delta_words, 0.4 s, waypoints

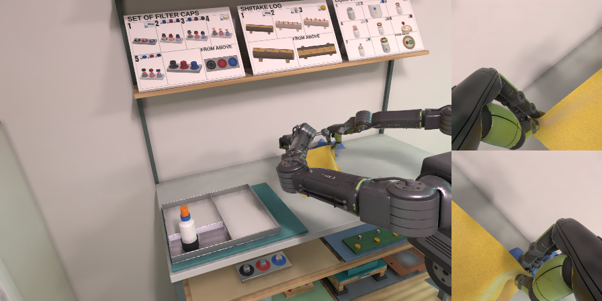R 443 572 1240, -8 96 27, -50 -27 82, 0, tips 13 32 123, 23 45 124, 6 45 125, -10 43 56, -22 42 51. L 241 571 1177, -9 96 27, 22 29 -93, 0, tips 16 -37 124, 24 -48 125, 6 -42 122, -10 -43 56, -22 -42 51. Base. Camera 699, -4 41 91, 100 9 0

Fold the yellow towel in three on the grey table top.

R right 5 down 3 near 16 tipaway 1t505530488i495487493m498486491r500500500l500500500 L right 4 down 3 near 14 tipaway 1t503468484i494517492m498510492r500500500l500500501 B500500500
